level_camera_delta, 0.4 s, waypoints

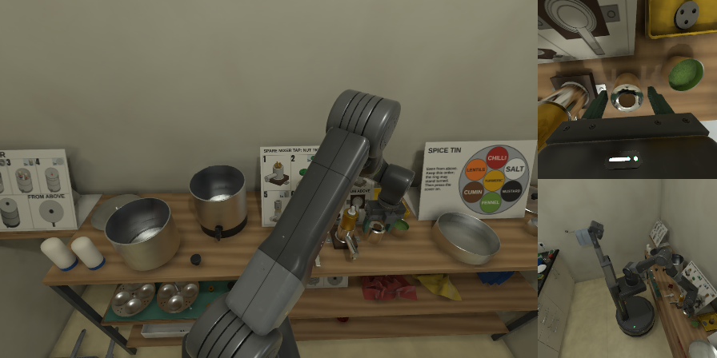R 377 696 553, 0 100 -1, 100 0 3, 72. Base. Camera 1531, 0 65 76, 100 0 0

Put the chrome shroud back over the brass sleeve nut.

R500518500500501499460 B500500500
